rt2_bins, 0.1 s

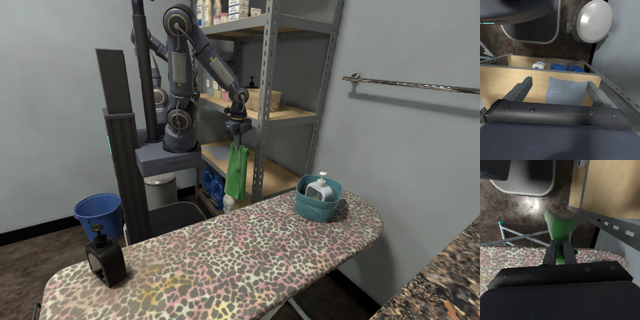R 260 -343 849, 6 1 -100, 99 16 6, 13. L 281 262 897, 0 0 -100, 0 100 0, 110. Camera -237 -1126 1197, 50 77 -41, 85 -53 4

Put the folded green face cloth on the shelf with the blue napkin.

0 130 136 122 128 127 130 237 128 128 128 128 128 128 0
